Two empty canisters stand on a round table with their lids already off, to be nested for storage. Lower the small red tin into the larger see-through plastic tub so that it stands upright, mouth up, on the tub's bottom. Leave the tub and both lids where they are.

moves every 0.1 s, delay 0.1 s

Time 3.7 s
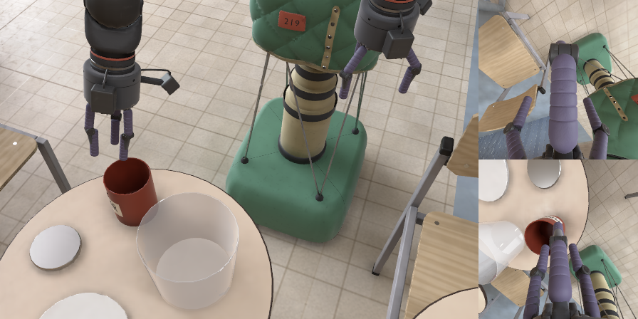C551 R449644371483595473415500553040e472537459 L556624391500600500408500538102e604505436

R496526495
R496526496
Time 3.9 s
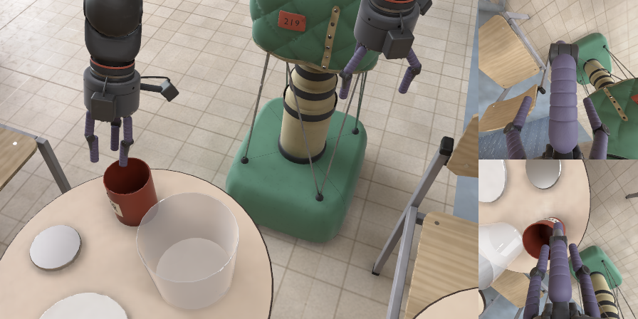C551 R449647370483595473415500553040e471540458 L556624391500600500408500538102e604505436

R496525496
R497519497
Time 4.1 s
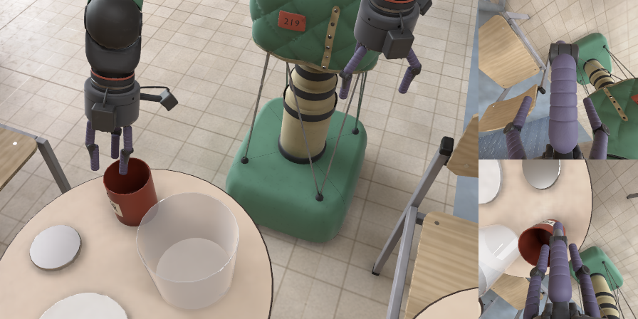C551 R448651370484595473416500553040e471542457 L556624391500600500408500538102e604505436

R498514498
R498507499
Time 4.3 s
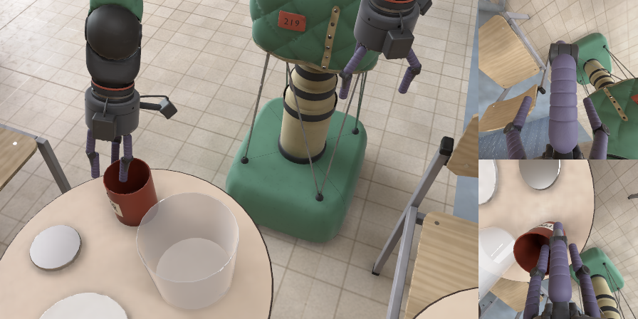C551 R447655369483595473415500553040e471546455 L556624391500600500408500538102e604505436

hold
hold
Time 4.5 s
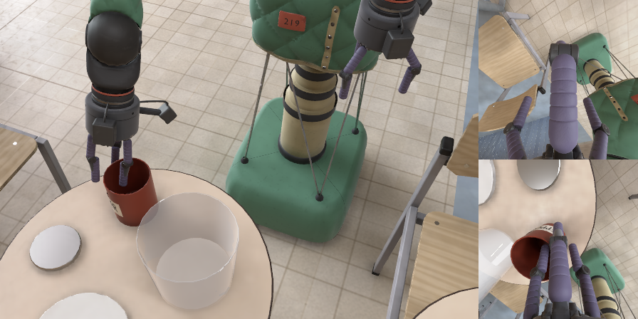C551 R447657369483595473415500553040e471547455 L556624391500600500408500538102e604505436

hold
R501498501499500500460
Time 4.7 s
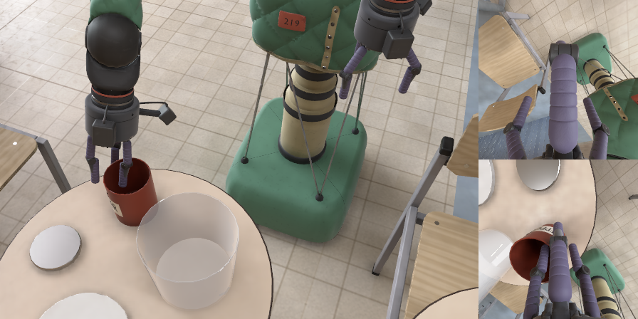C551 R447657369483595473415500553040e471547455 L556624391500600500408500538102e604505436

hold
hold
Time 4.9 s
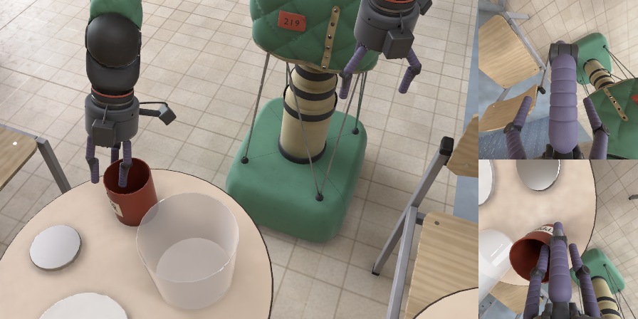C551 R447657369483595473415501553040e470547455 L556624391500600500408500538102e604505436

R500498501500500500500
hold
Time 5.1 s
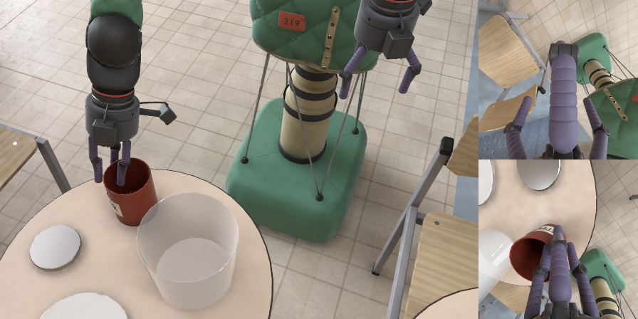C551 R447657369483595472415501553013e470547455 L556624391500600500408500538102e604505436

hold
hold
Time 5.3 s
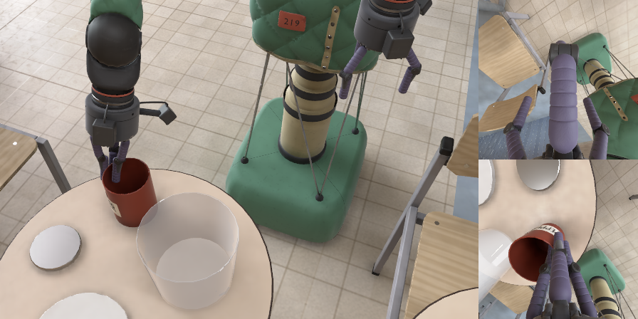C551 R447657369483595473415501553009e470547455 L556624391500600500408500538102e604505436

hold
R500497501
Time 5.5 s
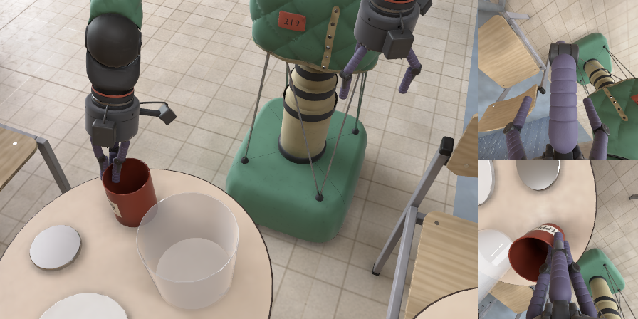C551 R447657369483595473415501553009e471547455 L556624391500600500408500538102e604505436

R500494501
R500490501
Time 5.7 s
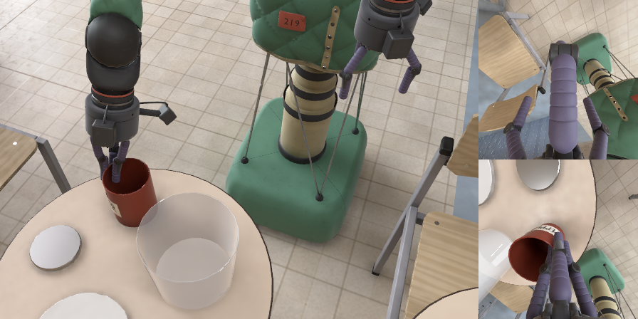C551 R447657369483595473415500553009e471547455 L556624391500600500408500538102e604505436

R500484500
R500478500
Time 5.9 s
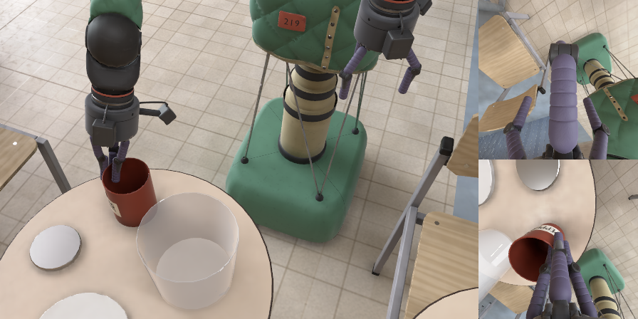C551 R447656369483595473415500553009e471546455 L556625391500600500408500538102e604505436

R500474500
R501469501
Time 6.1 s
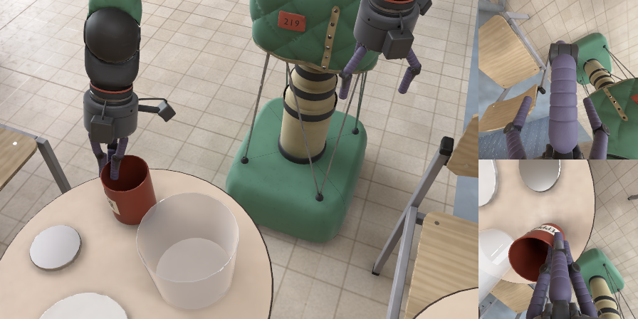C551 R447653369483595473415500553009e471544456 L556624391500600500408500538102e604505436

R502465501
R502460500
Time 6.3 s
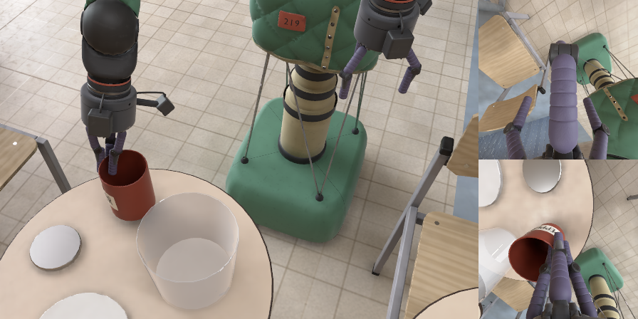C551 R447649369483595473415500553009e471541457 L556624391500600500408500538102e604505436

R503457500
R504454498
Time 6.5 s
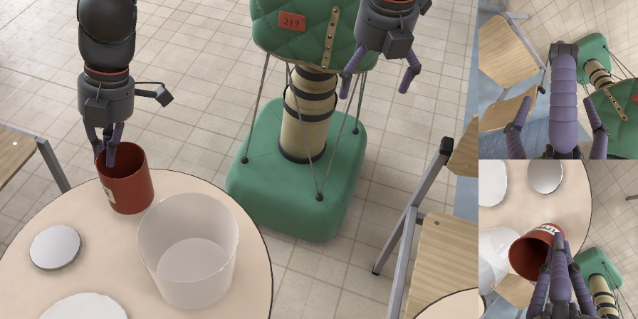C551 R447643369483595473415500553009e472537459 L556624391500600500408500538102e604505436

R506452497
R509451493
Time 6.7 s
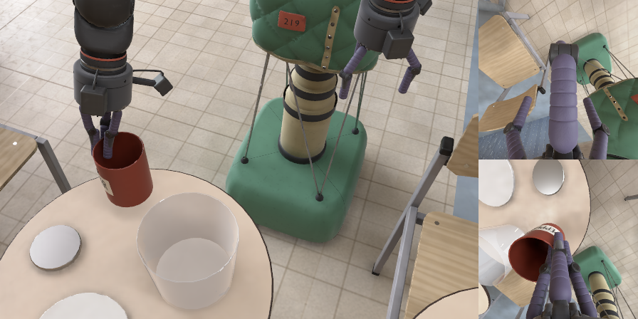C551 R447636368483595473415500553009e473534460 L556624391500600500408500538102e604505436

R512451489
R517454483
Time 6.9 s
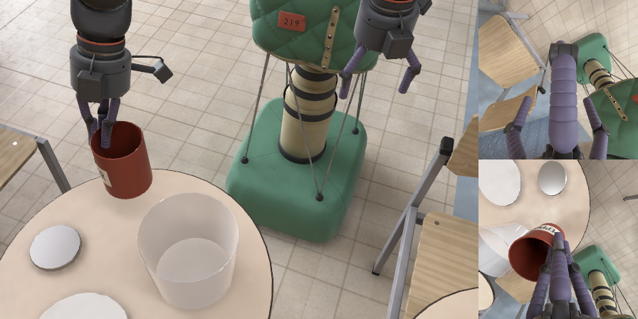C551 R449629367483595473415500553009e475531461 L556624391500600500408500538102e604505436

R522459479
R527467474
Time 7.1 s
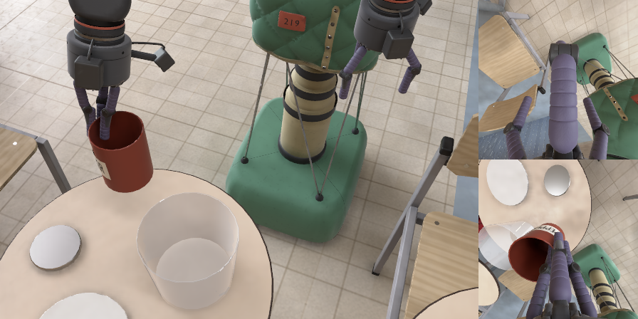C551 R451622364483595473415500553009e477530460 L556624391500600500408500538102e604505436

R531473470
R533481468
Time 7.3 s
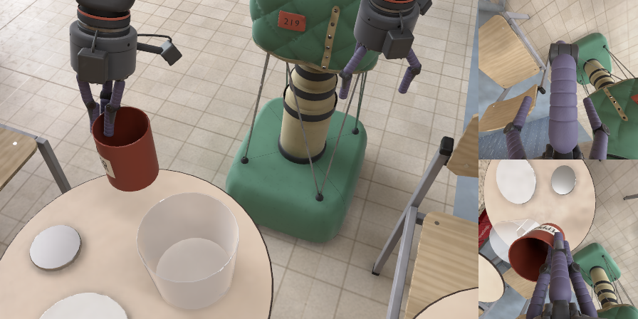C551 R455617360483595473415500553009e480530457 L556624391500600500408500538102e604505436

R534487467
R533494468
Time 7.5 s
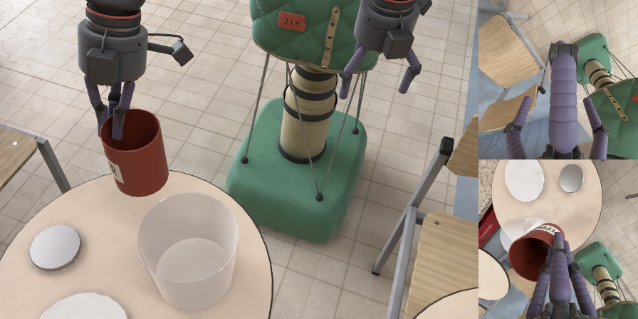C551 R459615356483595473416500553009e482531455 L556624391500600500408500538102e604505436

R531498470
R528501473
